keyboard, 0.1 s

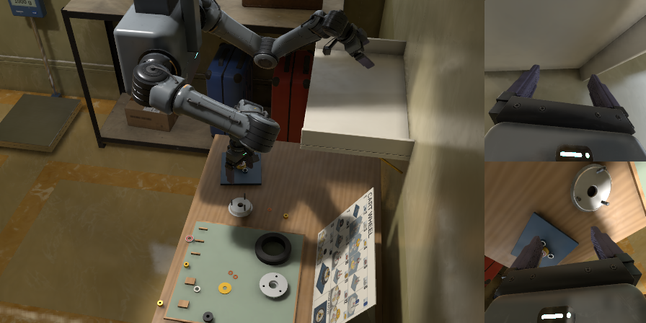R -30 1354 1372, 0 100 0, -66 0 -75, 94. L 425 996 1600, 65 71 27, -5 -31 95, 94. Base. Camera 1459, -1 69 73, 100 2 0

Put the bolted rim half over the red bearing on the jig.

R> a1 f4 s21
